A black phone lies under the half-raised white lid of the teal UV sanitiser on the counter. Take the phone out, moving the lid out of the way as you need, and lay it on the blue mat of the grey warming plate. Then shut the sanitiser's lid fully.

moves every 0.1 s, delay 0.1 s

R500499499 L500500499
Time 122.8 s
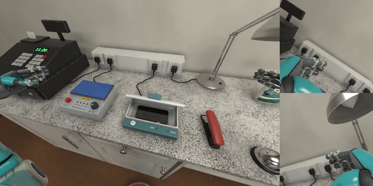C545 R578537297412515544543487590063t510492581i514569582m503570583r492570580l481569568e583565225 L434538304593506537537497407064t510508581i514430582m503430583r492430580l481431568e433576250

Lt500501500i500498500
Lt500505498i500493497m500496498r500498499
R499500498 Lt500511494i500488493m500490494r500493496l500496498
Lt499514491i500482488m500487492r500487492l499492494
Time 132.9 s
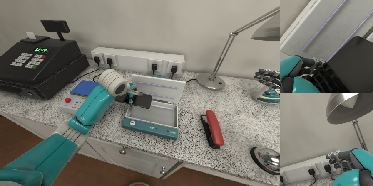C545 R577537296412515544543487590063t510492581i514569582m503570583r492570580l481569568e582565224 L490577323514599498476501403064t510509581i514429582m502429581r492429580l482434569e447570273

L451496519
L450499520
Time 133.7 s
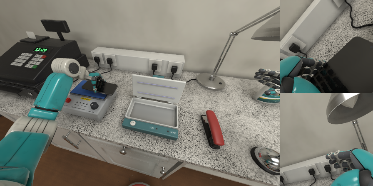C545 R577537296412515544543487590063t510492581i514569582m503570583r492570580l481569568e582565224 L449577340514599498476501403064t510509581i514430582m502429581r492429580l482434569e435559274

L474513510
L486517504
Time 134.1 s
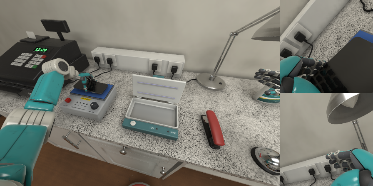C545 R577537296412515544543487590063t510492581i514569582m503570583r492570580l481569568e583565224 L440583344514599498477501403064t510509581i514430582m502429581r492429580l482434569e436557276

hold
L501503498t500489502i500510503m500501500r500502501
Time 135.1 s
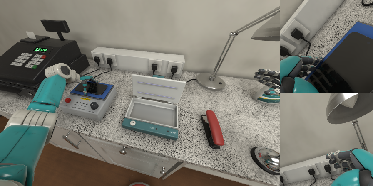C545 R577537296412515544543487590063t510492581i514569582m503570583r492570580l481569568e582565224 L439585344514599498476501403064t509520575i514418576m502416573r492421575l482425562e436558276

Lt501497501i500504501m500505504
hold
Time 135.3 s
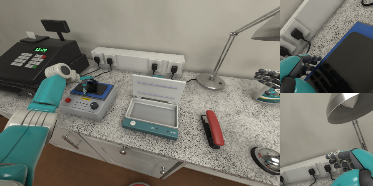C545 R577537296412515544543487590063t510492581i514569582m503570583r492570580l481569568e582565224 L439585344514599498476501403064t509519575i514420576m502419576r492421575l482424562e436558276

Lt501498501
hold
hold
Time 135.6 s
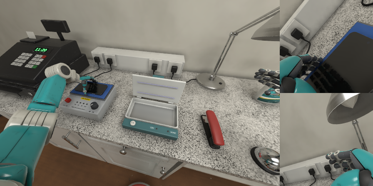C545 R577537296412515544543487590063t510492581i514569582m503570583r492570580l481569568e582565224 L439585344514599498476501403064t510516576i514422576m502421577r492421575l482424562e436558276

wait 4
L501499498
hold
L501499497
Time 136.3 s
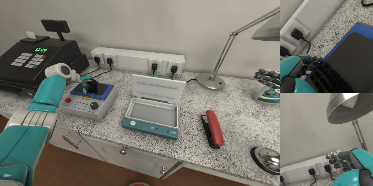C545 R577537296412515544543487590063t510492581i514569582m503570583r492570580l481569568e582565224 L440585344514599498476501403064t510516576i514422576m502421577r492421575l482424562e436558276

hold
hold
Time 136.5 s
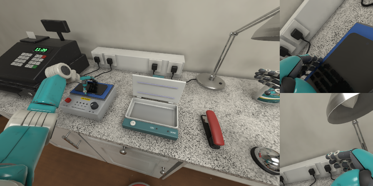C545 R577537296412515544543487590063t510492581i514569582m503570583r492570580l481569568e582565224 L440585344514599498476501403064t510516576i514422576m502421577r492421575l482424562e436558275

L501497498
L505487498501500498500
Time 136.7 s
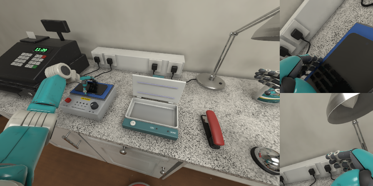C545 R577537296412515544543487590063t510492581i514569582m503570583r492570580l481569568e582565224 L440585344514599498476501403064t510516576i514422577m502421577r492421575l482424562e436558275

L511475497502501496500t500499501i500501501m500502501r500501501l500501501
L521468495504501493500t500494503i500502501
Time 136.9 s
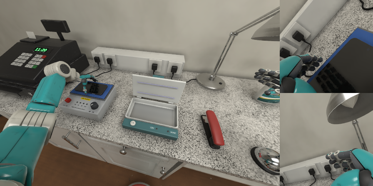C545 R577537296412515544543487590063t510492581i514569582m503570583r492570580l481569568e582565224 L442580344516599499476503403064t510516576i514422577m502421577r492421575l482424562e435557275

L531467493505502491500t500499501i500503503m500504503r500504503l500503502
L541474492505502489500t500494502i500502501m500501500
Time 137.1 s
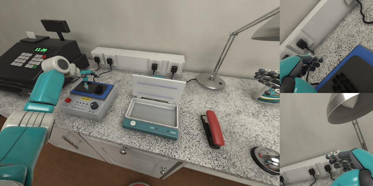C545 R577537296412515544543487590063t510492581i514569582m503570583r492570580l481569568e583565224 L448573343522597502475508403064t510513578i514423578m502423579r492422576l482425563e435558275

L547480491506502488500t500484504i500509503m500505501r500505503l500504503
L550484491506502488500t500498501i500505502m500504502
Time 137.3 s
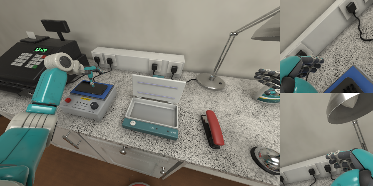C545 R577537296412515544543487590063t510492581i514569582m503570583r492570580l481569568e582565224 L458569341531595506475514404064t510509580i514426579m502425579r492425578l482427564e437561275

L551485491506503488500t500502500i500503502r500505502l500504504
L551486491506503487500t500506499m500502502
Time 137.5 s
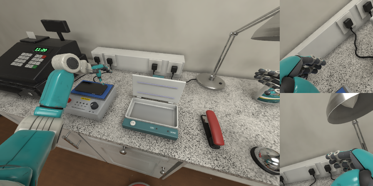C545 R577537297412515544543487590063t510492581i514569582m503570583r492570580l481569568e582565224 L469566340539592509475520405064t510508580i514429581m502427581r492428579l482429566e440563275

L550486491506502487500t500497502i500503502m500504502r500505501l500504503
L550486491506502488500t500497502i500504502m500504502r500504500l500503502
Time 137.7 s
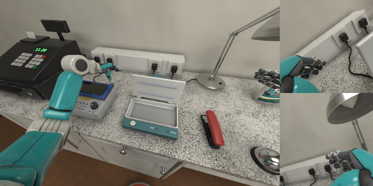C545 R577537296412515544543487590063t510492581i514569582m503570583r492570580l481569568e582565224 L480563338547587513475527407064t510509580i514429582m502429582r492430580l482432568e444566275

L550487491506502488500t500496501i500504501m500504501r500505500l500503502
L550490491506502488500t500496500i500504500m500506500
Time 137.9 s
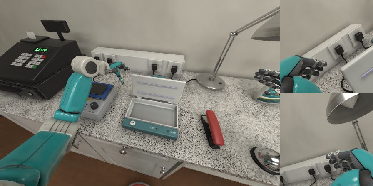C545 R577537296412515544543487590063t510492581i514569582m503570583r492570580l481569568e582565224 L491560337555582516476533409064t510506582i514433583m502432583r492434580l482434569e449568276

L547497491506502489500t500495500i500504500r500503500l500502501
L536513493504502493500t500491501i500504500m500502500
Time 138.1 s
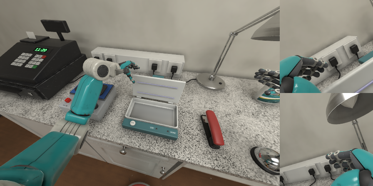C545 R577537296412515544543487590063t510492581i514569582m503570583r492570580l481569568e582565224 L502559335561577518478539410058t510503582i514435583m502435583r492435580l482435570e455571275

L523526492t500498500i500501500m500501500
L509525480500500499500
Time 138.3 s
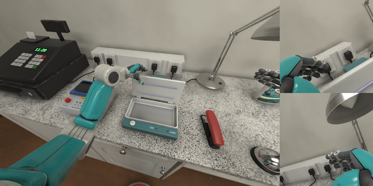C545 R577537296412515544543488590063t510492581i514569582m503570583r492570580l481569568e582565224 L507564334563575519478540411053t510499582i514437583m502436583r492436580l482436570e458574273

L498516466
L492511460498500500500
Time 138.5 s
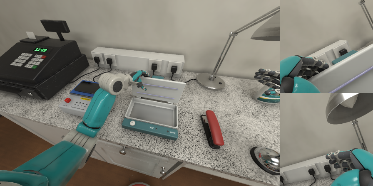C545 R577537296412515544543487590063t510492581i514569582m503570583r492570580l481569568e582565224 L507567328563575520479541411055t510501582i514437583m502436583r492436580l484432568e456578267

L492511462496501500500
L492513467494501501500l497505503
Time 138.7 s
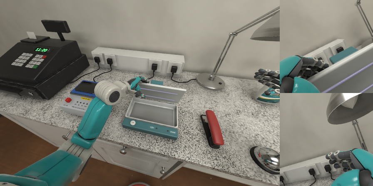C545 R578537297412515544543487590063t510492581i514569582m503570583r492570580l481569568e582565225 L506569320563575518478540411055t510501582i514437583m502436583r492437580l483433568e454581263

L492515469492500502500l498505503
L492516470491500502500
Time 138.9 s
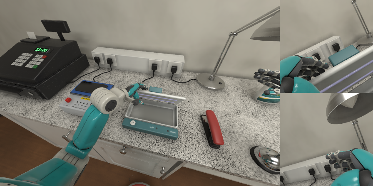C545 R578537297411515544543488590063t510492581i514569582m503570583r492570580l481569568e582565225 L504572313562577514478534409055t510501582i514437583m502436583r492437580l481436570e451582257

L492519472490500502500l500501500
L493523476489500502500l500499499
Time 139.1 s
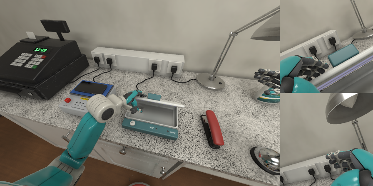C545 R577537297411515544543488590063t510492581i514569582m503570583r492570580l481569568e582565224 L503576307561579509478528407055t510501582i514437583m502436583r492436580l481438571e450584252

L494525480488501503500
L495526485489501503500l501500500
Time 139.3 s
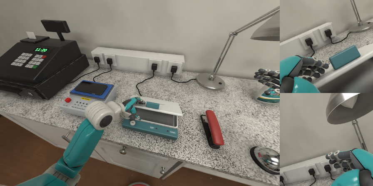C545 R577537297412515544543487590063t510492581i514569582m503570583r492570580l481569568e582565225 L502581303560580502477519405055t510501582i514437583m502436583r492436580l481437570e448584249

L496526489490500502500
L497522493493500501500
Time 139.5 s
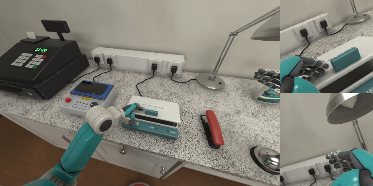C545 R577537297412515544543487590063t510492581i514569582m503570583r492570580l481569568e582565225 L501587301558581496476512404055t510501582i514437583m502436583r492436580l482437570e447584246

L498516496497500501500
L498508498
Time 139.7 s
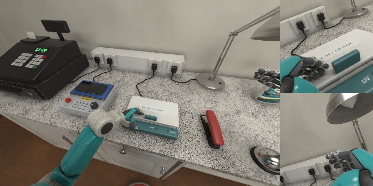C545 R577537297412515544543487590063t510492581i514569582m503570583r492570580l481569568e582565225 L501590300558581494476509403055t510501582i514437583m503436583r494436579l482438570e447585245

Ll500499500
hold
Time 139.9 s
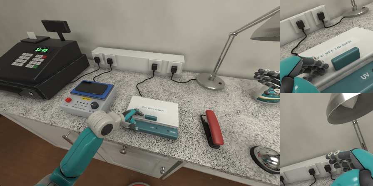C545 R578537297412515544543487590063t510492581i514569582m503570583r492570580l481569568e582565225 L501591300558582494477510403055t510501582i514437583m503436582r495434579l482437570e447585245

Lr497503502l499499500
L500501500t500504500i500497500m499496500r496499502l499496498
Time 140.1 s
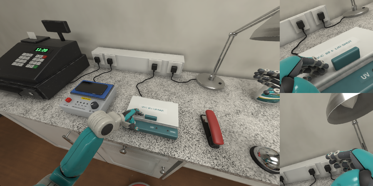C545 R578537297412515544543487590063t510492581i514569582m503570583r492570580l481569568e582565225 L501591300558582495477510403055t510501582i514437583m503436582r495434579l482436570e447585245

L500492500t500505500i500496500
L501481501r495498502
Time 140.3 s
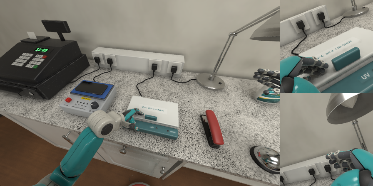C545 R578537297412515544543487590063t510492581i514569582m503570583r492570580l481569568e582565225 L501590300557582494476510403062t510505582i514434583m503433583r493433580l482434569e447585246

L501470504504500498500t500503499i500497499m500497500r497496500l500497498
L501465506510500497500r500497500
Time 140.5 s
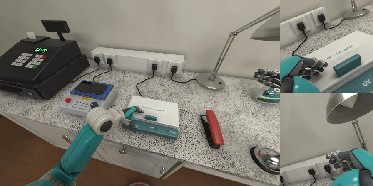C545 R578537297412515544543488590063t510492581i514569582m503570583r492570580l481569568e582565224 L501584301558581496477511403064t510506582i514432582m502432583r490432581l482434569e448584248

L501464508514500496500r501498499
L501465511515500496500t500501500i500499500
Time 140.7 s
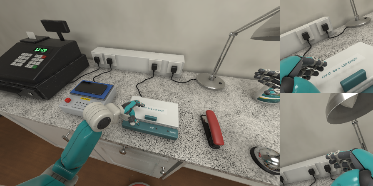C545 R577537297412515544543488590063t510492581i514569582m503570583r492570580l481569568e582565224 L502576303560580503477521405064t510507581i514431582m503430583r491430581l482433569e448584251

L501470511514500497500
L501477508511500497500
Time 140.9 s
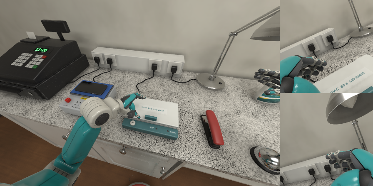C545 R577537297412515544543487590063t510492581i514569582m503570583r492570580l481569568e582565225 L502570306562578512478532408064t510508581i514430582m503430583r491430580l482433568e449583254

L500487504507500498500
hold
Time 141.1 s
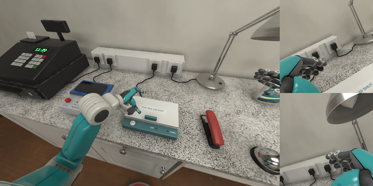C545 R577537297412515544543488590063t510492581i514569582m503570583r492570580l481569568e582565224 L503566307563576516478537410064t510508581i514430582m503430583r491430580l482433568e449582255

hold
hold
hold
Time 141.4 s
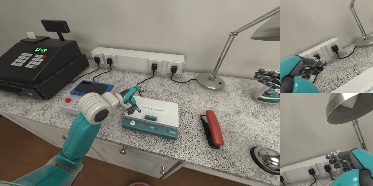C545 R577537297412515544543487590063t510492581i514569582m503570583r492570580l481569568e582565224 L503566307563576516478538410064t510508581i514430582m503430583r491430580l482432568e449582255

hold
L498500499
L498500500
hold
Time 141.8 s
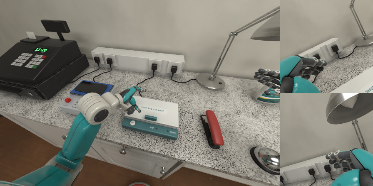C545 R577537297412515544543487590063t510492581i514569582m503570583r492570580l481569568e582565224 L503567307563576516478538410064t510508581i514430582m503430583r491430580l482432568e449582255

hold
hold
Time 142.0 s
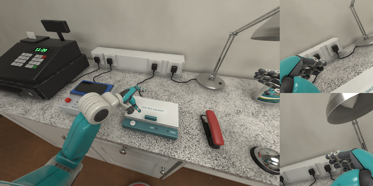C545 R577537297412515544543487590063t510492581i514569582m503570583r492570580l481569568e582565224 L503567307563576516478538410064t510508581i514430582m503430583r491430580l482432568e449582255

hold
hold
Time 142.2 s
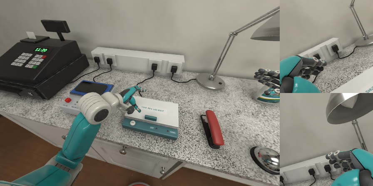C545 R577537297412515544543487590063t510492581i514569582m503570583r492570580l481569568e582565224 L503567307563576516478538410064t510508581i514430582m503430583r491430580l482432568e449582255

hold
hold
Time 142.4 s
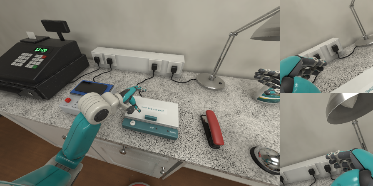C545 R577537297412515544543487590063t510492581i514569582m503570583r492570580l481569568e582565224 L503567307563576516478538410064t510508581i514430582m503430583r491430580l482432568e449582255

hold
hold
